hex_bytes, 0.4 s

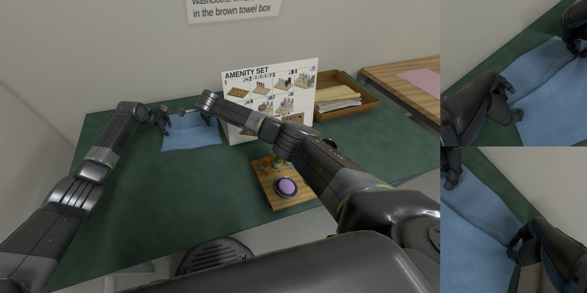R -55 564 565, 12 99 3, -23 0 97, 0, tips 15 36 124, 17 53 124, 6 45 63, -10 43 56, -22 42 51. L -237 573 529, 23 97 -5, 1 -5 -100, 26, tips 15 -18 124, 15 -76 126, 6 -43 74, -10 -40 66, -21 -39 60. Base. Head -12 52. Camera 595, 0 80 60, 100 0 0

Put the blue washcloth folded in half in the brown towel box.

8007FC7FC800800800FE78008008008008008008008008008008008008008008008057FB84F800800800B868008008008018017F3800800800800800800800800800800800800800800
